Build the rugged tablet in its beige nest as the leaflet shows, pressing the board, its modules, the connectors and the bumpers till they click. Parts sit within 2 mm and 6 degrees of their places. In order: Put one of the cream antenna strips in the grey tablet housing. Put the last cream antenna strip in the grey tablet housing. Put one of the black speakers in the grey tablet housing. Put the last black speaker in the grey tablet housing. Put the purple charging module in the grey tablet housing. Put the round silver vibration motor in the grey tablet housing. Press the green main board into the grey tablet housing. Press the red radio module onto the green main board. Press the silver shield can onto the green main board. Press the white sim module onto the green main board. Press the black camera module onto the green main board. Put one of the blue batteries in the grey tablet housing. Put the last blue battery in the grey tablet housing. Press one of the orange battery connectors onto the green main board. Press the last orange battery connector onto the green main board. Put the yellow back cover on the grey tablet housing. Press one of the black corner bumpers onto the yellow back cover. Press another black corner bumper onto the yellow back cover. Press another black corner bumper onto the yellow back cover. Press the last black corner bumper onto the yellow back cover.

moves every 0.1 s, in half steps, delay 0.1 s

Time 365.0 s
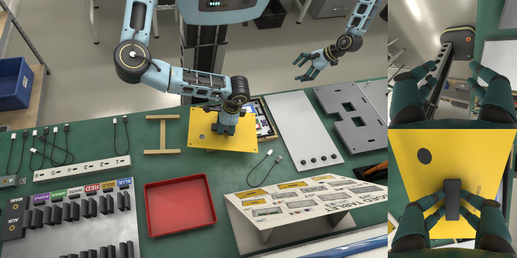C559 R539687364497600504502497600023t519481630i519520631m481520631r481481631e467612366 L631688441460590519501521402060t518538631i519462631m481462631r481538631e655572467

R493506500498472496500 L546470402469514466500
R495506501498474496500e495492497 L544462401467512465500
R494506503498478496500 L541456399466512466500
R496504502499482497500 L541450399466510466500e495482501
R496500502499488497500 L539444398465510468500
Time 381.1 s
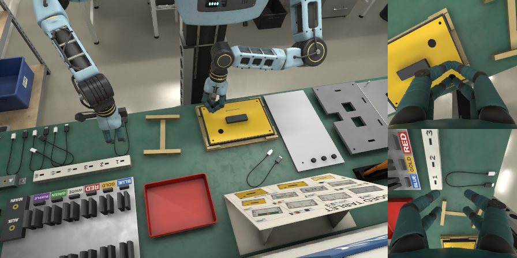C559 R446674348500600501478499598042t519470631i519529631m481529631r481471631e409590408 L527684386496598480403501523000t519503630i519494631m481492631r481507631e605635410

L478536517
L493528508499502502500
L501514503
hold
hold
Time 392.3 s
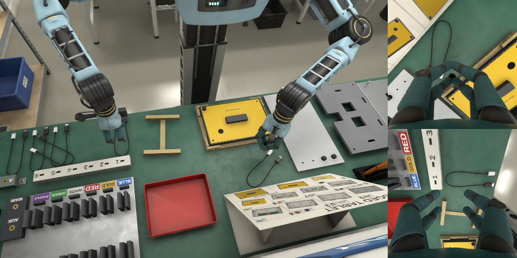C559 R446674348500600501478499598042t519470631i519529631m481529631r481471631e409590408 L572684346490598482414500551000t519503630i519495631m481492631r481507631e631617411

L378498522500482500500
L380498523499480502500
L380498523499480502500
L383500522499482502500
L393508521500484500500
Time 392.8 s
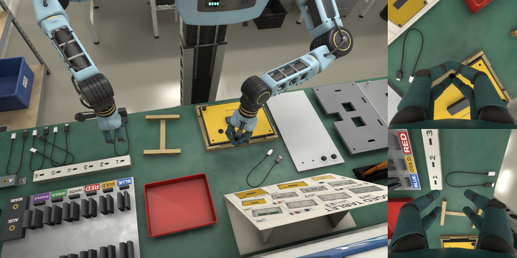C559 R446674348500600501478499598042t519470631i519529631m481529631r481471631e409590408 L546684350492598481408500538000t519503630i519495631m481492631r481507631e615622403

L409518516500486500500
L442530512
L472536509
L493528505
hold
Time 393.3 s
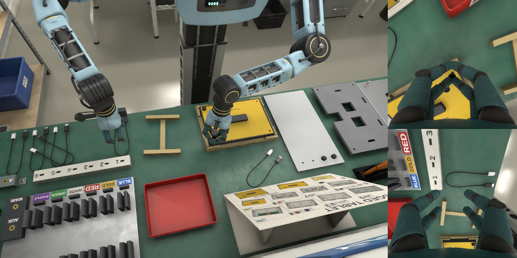C559 R445674348500600501478499598042t519470631i519529631m481529631r481471631e409590408 L529688353494598481405501530000t519503630i519495631m481492631r481507631e600625400

hold
hold
hold
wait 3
L502500504
L502504504497498501500
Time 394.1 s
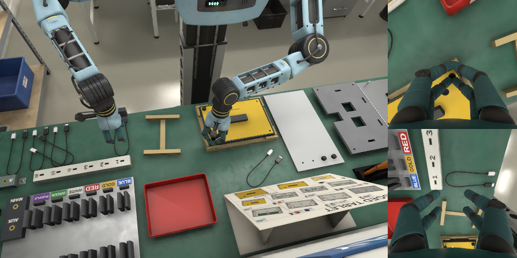C559 R446674348500600501478499598042t519470631i519529631m481529631r481471631e409590408 L529690353494598480405500530000t519503630i519495631m481492631r481507631e599625400

L502506504
L501506503
L502508501500500500500
L502512501
L502514501
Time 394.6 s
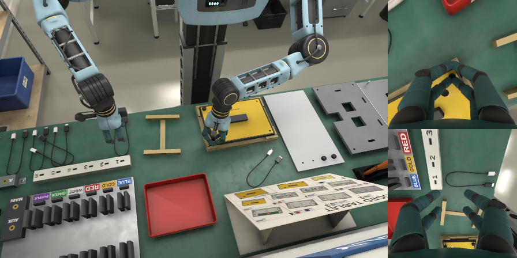C559 R446674348500600501478499598042t519470631i519529631m481529631r481471631e409590408 L529691353494598479404500529000t519503630i519495631m481492631r481507631e599626400

L501514503
L501512503
hold
L502506501
hold
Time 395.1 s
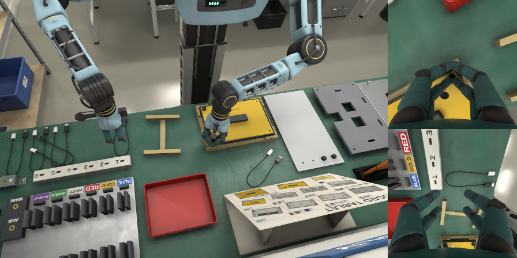C559 R446674348500600501478499598042t519470631i519529631m481529631r481471631e409590408 L529694353494598480404500530000t519503630i519495631m481492631r481507631e599626401

hold
L501502503
L501500503i500541463m500543463r500458463
Lt500481487i500532475m500534475r500467475
Lt500499497i500509493m500511493r500490493
L501498503t500513501i500489500m500491499r500509499
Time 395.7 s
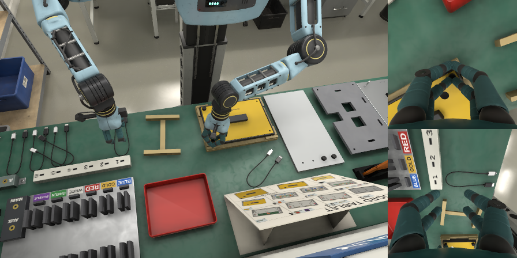C559 R446674348500600501478499598042t519470631i519529631m481529631r481471631e409590408 L529694353494598480404500530000t519504630i519495631m481492631r481507631e599626401

Lt500514501i500487501m500488500r500512500
Lm500487501r500514501
Li500493501m500493501r500508501
Lm500498500r500502500
L502496501
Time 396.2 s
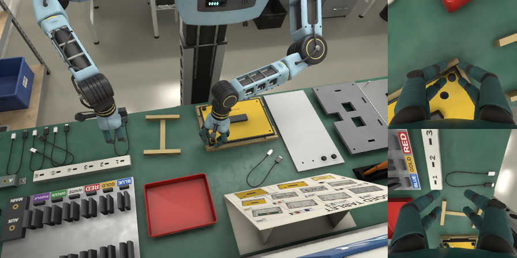C559 R446674348500600501478499598042t519470631i519529631m481529631r481471631e409590408 L529694353494598480404500529020t519519631i519483631m481481631r481519631e599626401

L503480502
L508462502i500501500m500501500
L529446498500504500500t500495499i500509497m500508498r500492498
L556444496500508500500t500496500i500504500m500504500r500496500
L588458491500512500500t500494498i500510497m500509497r500490497
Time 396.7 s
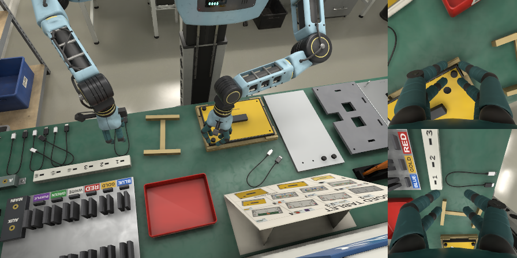C559 R446674348500600501478499598042t519470631i519529631m481529631r481471631e409590408 L532687353494598480405500531015t519517630i519486630m481484630r481516630e601625400

L616476487500516500500t500486494i500521490m500521490r500479490e593484524
L634492485500518500500t500499500i500502500m500502500r500498500
L641498485500520500500t500493498i500510496m500511496r500490496
L641498485500520500500t500502503i500493504m500496504r500504504
L639498484501520498500t500498500i500503499m500504499r500496499
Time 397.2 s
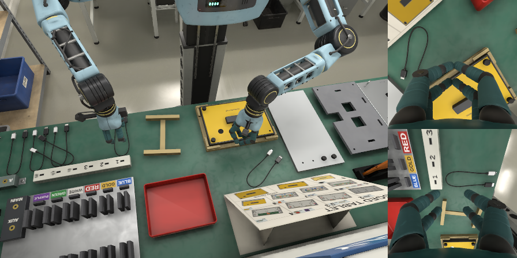C559 R446674348500600501478499598042t519470631i519529631m481529631r481471631e409590408 L556684350491598480409500542000t519509628i519496627m481494628r481506628e621621405

L639498484501520498500t500488494i500519489m500520489r500480489
L639500484500520500500t500498500i500503500m500504499r500496499
L641500485500518500500t500491496i500512494m500514493r500486493
L641500485500518500500t500500501i500499501m500502500r500499500
L641498485500518500500t500502502i500493503m500495502r500505502
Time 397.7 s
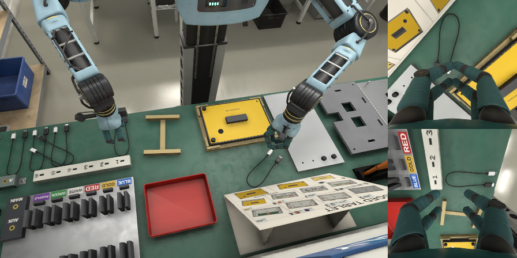C559 R446674348500600501478499598042t519470631i519529631m481529631r481471631e409590408 L583684347488598482416500554000t519508629i519496628m481494629r481506629e637615415

L641498485500520500500
L641500485501520498500
L639500484501520498500
L639498484498520499500
L634502485498518499500
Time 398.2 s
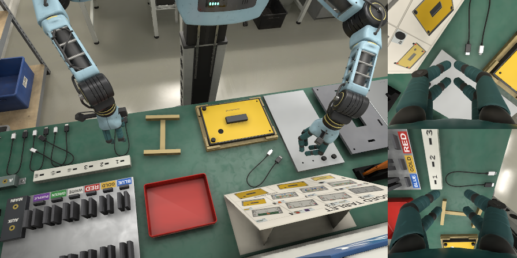C559 R446674348500600501478499598042t519470631i519529631m481529631r481471631e409590408 L615684343486598485425499566004t519510631i519490631m481490631r481510631e644611422

L615518489498516499500
L590538492499512497500
L556552496499508497500
L528552500
L508538502
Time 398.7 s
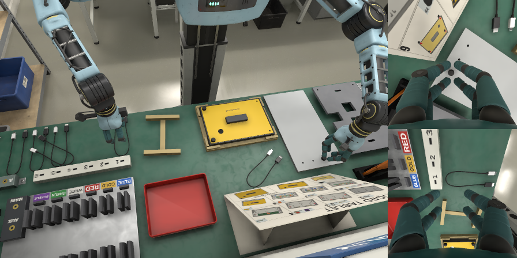C559 R446674348500600501478499598042t519470631i519529631m481529631r481471631e409590408 L635690340484598486432500573004t519510631i519490631m481490631r481511631e643611421

L501520503
hold
L499500502500500500500
hold
hold
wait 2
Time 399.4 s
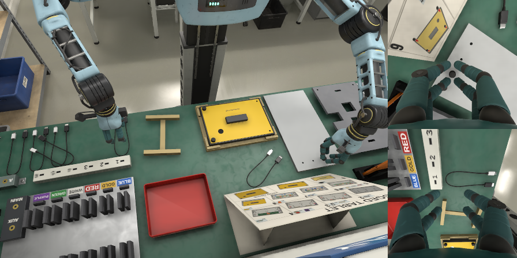C559 R446674348500600501478499598042t519470631i519529631m481529631r481471631e409590408 L636694340485598486432500573004t519510631i519490631m481490631r481511631e641613420

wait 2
L501514503
L500528504
L498534503
L498532503
L499526502
L501518503
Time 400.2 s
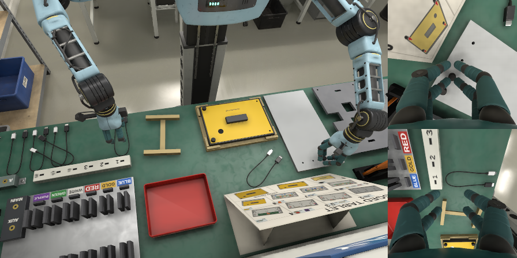C559 R446674348500600501478499598042t519470631i519529631m481529631r481471631e409590408 L636699340484598486432500573004t519510631i519490631m481490631r481511631e639615419

hold
hold
hold
L501506503t500494500i500505500m500503501r500496501
hold
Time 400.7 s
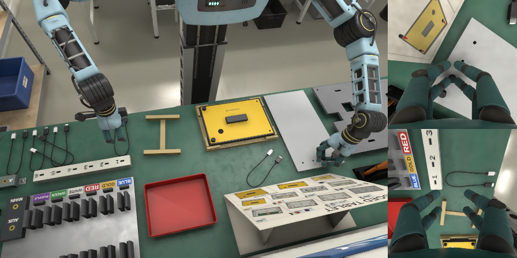C559 R446674348500600501478499598042t519470631i519529631m481529631r481471631e409590408 L636700340485598486432500573004t519510631i519490631m481490630r481511631e638616418

Li500506500m500503501r500495500
Lm500505500r500494499
Lt500495498i500507497m500506498r500493497
Lt500485492i500521488m500521489r500478488
Lt500475484i500535474m500535476r500464475
Lt500469477i500543461m500542464r500457463
Lm500542463
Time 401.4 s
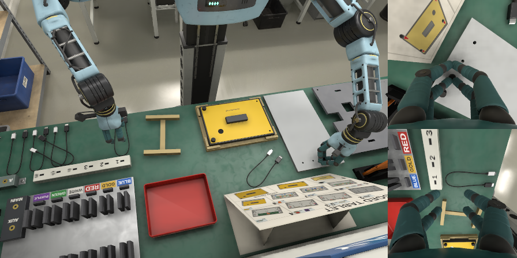C559 R446674348500600501478499598042t519470631i519529631m481529631r481471631e409590408 L636700340485598486432500573000t519504630i519494631m481492631r481507631e638616418

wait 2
L499502502
L499492502
L501476503
L501460503
L500454504r500457462
L500458504
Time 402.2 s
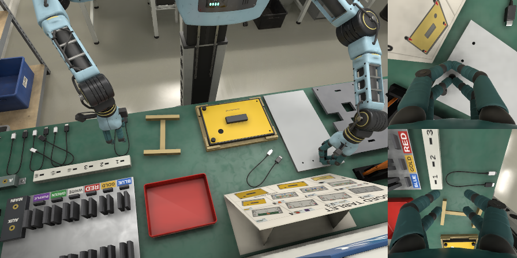C559 R446674347500600501478499598042t519470631i519529631m481529631r481471631e409590408 L636697340485598486432500573000t519503630i519494631m481492631r481507631e640615420

L501472503
hold
hold
L499498502
hold
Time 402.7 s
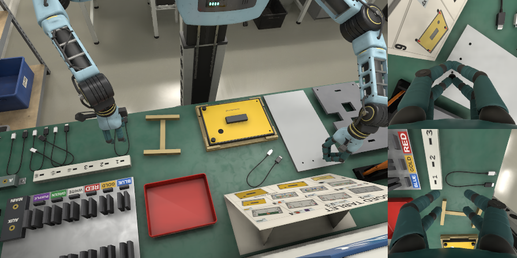C559 R446674348500600501478499598042t519470631i519529631m481529631r481471631e409590408 L636692340485598486432500573000t519503630i519494631m481492631r481507631e642613421

hold
hold
L501484503
L496468507
L482456522
L464456542
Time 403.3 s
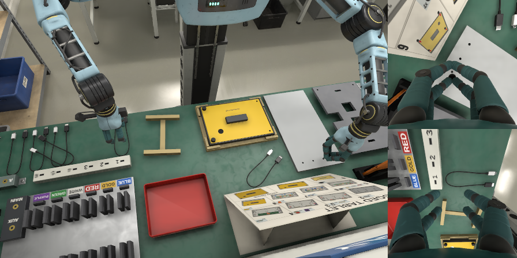C559 R446674348500600501478499598042t519470631i519529631m481529631r481471631e409590408 L636689341485598486432500573000t519503630i519494631m481492631r481507631e643612422

L445468563
L430482580
L420494590
L417500595
L415500594
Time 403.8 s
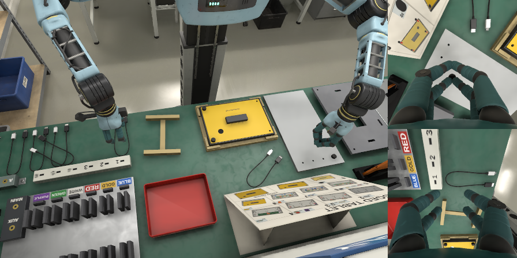C559 R446674348500600501478499598042t519470631i519529631m481529631r481471631e409590408 L624683353486598485432501573000t519503630i519494631m481492631r481507631e650608433

L415500594
L415500594
L415502594
L415502594
L417500595
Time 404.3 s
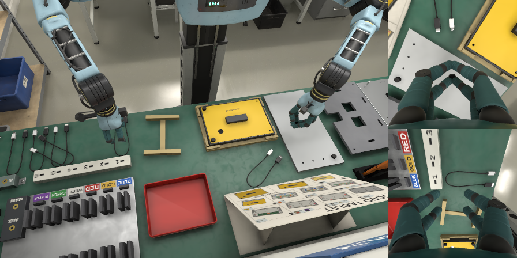C559 R446674348500600501478499598042t519470631i519529631m481529631r481471631e409590408 L607684372485598485432501573000t519503630i519494631m481492631r481507631e653606442

L417500595
L417500595
L415500594
L417502590
L426510582
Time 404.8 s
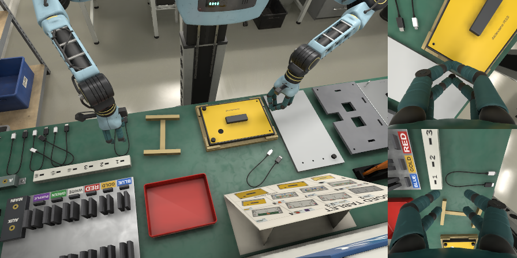C559 R446674348500600501478499598042t519470631i519529631m481529631r481471631e409590408 L589684391485598485432501573000t519503630i519494631m481492631r481507631e654608446

L438520570m500538466r500461465e487528490
L459532546e487526490
L479536525
L494528510
L500516504
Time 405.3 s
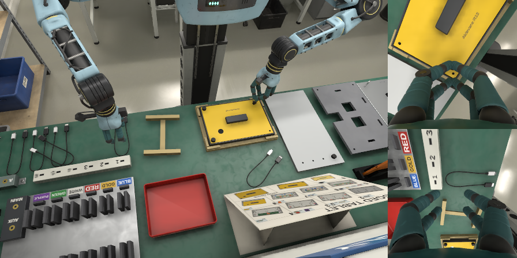C559 R446674348500600501478499598042t519470631i519529631m481529631r481471631e409590408 L577688404485598485432500573000t519503630i519494631m481495630r481504630e651614445

hold
hold
hold
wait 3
L501486503500492500500t500475483i500538469m500534473r500466472
L501472503501482498500t500474482i500539467m500535471r500465470
